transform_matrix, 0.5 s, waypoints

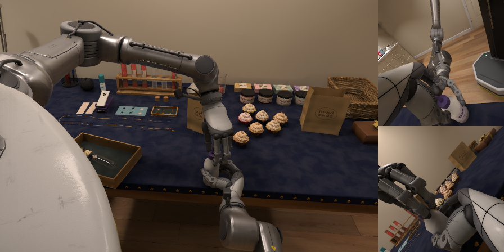R 566 211 57, 3 100 -8, 100 -3 0, 37, tips 14 23 134, 25 76 135, 7 77 135, -11 77 131. L 564 207 111, -2 -4 -100, 32 95 -5, 46, tips 14 -20 134, 26 -82 136, 6 -82 135, -11 -43 71. Camera 78 -228 631, 56 62 -55, 75 -66 2
right matrix: 0.004 0.999 0.031 0.566 0.084 -0.032 0.996 0.211 0.996 -0.001 -0.085 0.057; gripper: 0.037; thumb: 0.014 0.023 0.134; index: 0.025 0.076 0.135; middle: 0.007 0.077 0.135; ring: -0.011 0.077 0.131
left matrix: -0.949 0.315 -0.025 0.564 0.316 0.948 -0.041 0.207 0.010 -0.047 -0.999 0.111; gripper: 0.046; thumb: 0.014 -0.020 0.134; index: 0.026 -0.082 0.136; middle: 0.006 -0.082 0.135; ring: -0.011 -0.043 0.071

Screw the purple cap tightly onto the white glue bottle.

right matrix: 0.009 0.999 0.032 0.566 0.090 -0.033 0.995 0.211 0.996 -0.006 -0.090 0.056; gripper: 0.022; thumb: 0.013 0.054 0.125; index: 0.024 0.059 0.131; middle: 0.006 0.068 0.133; ring: -0.011 0.072 0.130
left matrix: -0.999 -0.050 -0.003 0.567 -0.050 0.998 -0.044 0.207 0.005 -0.044 -0.999 0.109; gripper: 0.047; thumb: 0.013 -0.020 0.134; middle: 0.007 -0.082 0.134; ring: -0.011 -0.043 0.072
